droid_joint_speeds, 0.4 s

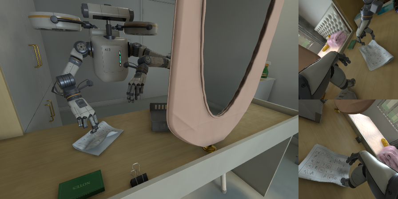R joints 23 32 -10 98 45 -82 -15, 479 -219 86, -6 -3 -100, 87 50 -7, 52, tips 15 13 125, 24 80 125, 7 80 125, -10 40 66, -22 39 59. L joints 68 43 -75 118 50 -57 36, 444 12 177, 11 -11 -99, -73 66 -16, 52, tips 14 -13 124, 24 -80 126, 6 -79 125, -10 -41 65, -22 -40 59. Torso joints 563. Camera 1089 -229 438, -83 43 -36, 45 89 2

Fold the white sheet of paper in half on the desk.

[0.00, 0.07, 0.09, -0.44, 0.50, 0.27, -0.87, 0.48, 0.000, 0.003, 0.000, 0.000, -0.002, 0.000, 0.000, -0.003, 0.000, 0.000, 0.000, 0.003, -0.001, 0.000, 0.002, -0.11, -0.75, -0.21, -0.79, -0.05, 0.23, -0.34, 0.47, 0.000, 0.000, 0.000, -0.003, 0.003, 0.000, 0.000, 0.000, 0.000, 0.000, 0.000, 0.000, 0.000, 0.000, 0.000, 0.000]
